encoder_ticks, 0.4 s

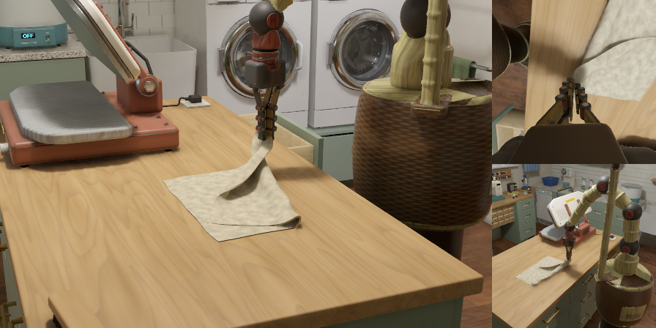R joints -48 6 39 104 -1 30 -103, 343 342 1006, 1 0 -100, 47 88 0, 2. Torso joints 338. Camera -306 1965 1505, 37 -87 -32, -92 -40 0
1505,2116,2492,3235,2041,2392,872,2,338

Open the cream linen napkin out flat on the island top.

1505,2076,2531,3307,2049,2323,673,5,338
